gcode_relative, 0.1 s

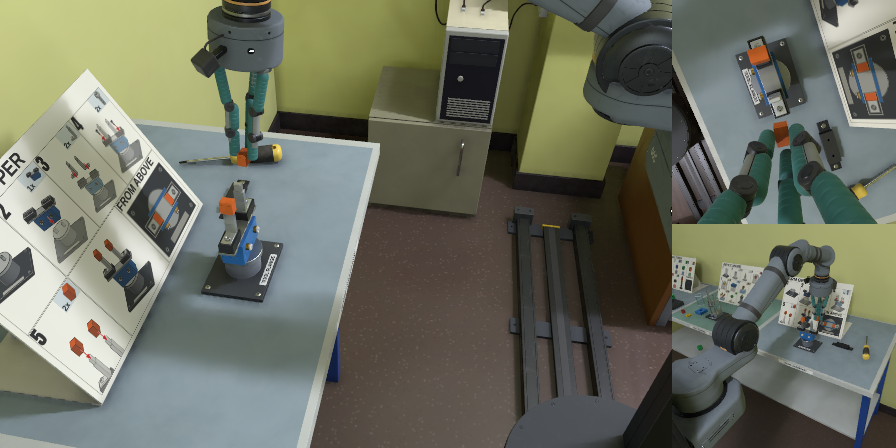R 721 -27 199, 8 11 -99, 91 40 12, 17. Base. Camera 436 707 733, 15 -73 -67, -98 -19 -1

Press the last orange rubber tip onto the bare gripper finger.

G91 G1 X0.0 Y4.8 Z0.8 A-0.1 B0.3 C-10.2 S7.5
